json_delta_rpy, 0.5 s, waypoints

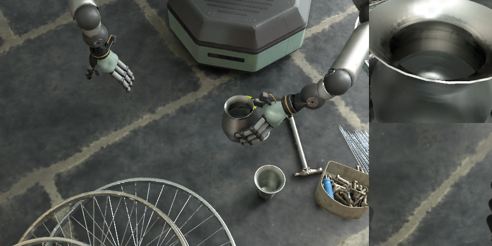R 520 -354 226, 0 0 -100, 0 100 0, 126, tips 0 -75 145, 23 74 147, 0 74 147, -23 74 147. L 611 120 263, 25 -82 -52, -97 -23 -11, 112, tips 0 67 146, 23 -57 147, 0 -63 147, -23 -59 147. Camera 1377 206 1587, -47 -17 -86, -25 97 -6

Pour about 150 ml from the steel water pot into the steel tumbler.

{"right": {"position": {"x": -0.1, "y": -0.2, "z": -0.1}, "rotation": {"roll": 0.0, "pitch": -0.1, "yaw": 0.0}}, "left": {"position": {"x": 64.7, "y": 92.0, "z": -16.8}, "rotation": {"roll": 5.7, "pitch": -5.6, "yaw": 6.4}, "grip": 0.77, "thumb": {"thumb_x": 0.0, "thumb_y": -27.6, "thumb_z": 3.1}, "index": {"index_x": 0.0, "index_y": 15.9, "index_z": 1.0}, "middle": {"middle_x": 0.0, "middle_y": 14.0, "middle_z": 2.0}, "ring": {"ring_x": 0.0, "ring_y": 16.2, "ring_z": 1.1}}}
